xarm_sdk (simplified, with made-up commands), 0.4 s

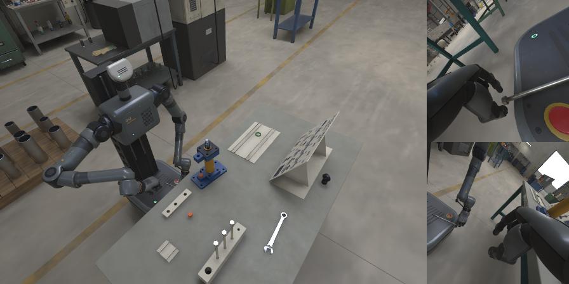R 409 -205 753, 0 11 -99, -2 99 11, 14, tips 17 25 123, 25 67 125, 6 44 75, -13 40 67. L 248 86 273, 2 -5 -100, -45 89 -5, 17, tips 17 -23 123, 26 -69 125, 6 -44 75, -13 -40 67. Base. Camera 1173 -543 1839, -48 53 -70, 78 63 -6
right.set_servo_cartesian([408.6, -204.6, 752.8, 173.6, -0.1, -178.9])
right.set_gripper_position(123)
right.move_thumb(17.0, 25.1, 123.2)
right.move_index(25.4, 67.4, 124.7)
right.move_middle(5.6, 43.7, 75.2)
right.move_ring(-13.1, 40.3, 67.0)
left.set_servo_cartesian([248.2, 85.8, 272.8, -177.1, -0.5, -152.9])
left.set_gripper_position(149)
left.move_thumb(16.9, -23.1, 123.4)
left.move_index(25.5, -69.3, 124.9)
left.move_middle(5.6, -43.7, 75.0)
left.move_ring(-13.1, -40.3, 66.9)
base.move(0.0, 0.0, 0.0)

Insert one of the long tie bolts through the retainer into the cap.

right.set_servo_cartesian([408.5, -204.6, 752.8, 173.6, -0.1, -178.9])
right.move_thumb(17.1, 25.2, 123.2)
right.move_index(25.3, 67.6, 124.8)
right.move_middle(5.6, 43.7, 75.4)
right.move_ring(-13.1, 40.0, 67.3)
left.set_servo_cartesian([249.1, 84.0, 272.7, -177.1, -0.5, -156.4])
left.set_gripper_position(130)
left.move_thumb(16.9, -25.1, 123.4)
left.move_index(25.5, -67.3, 124.9)
left.move_middle(5.6, -43.7, 75.2)
left.move_ring(-13.2, -40.2, 67.0)
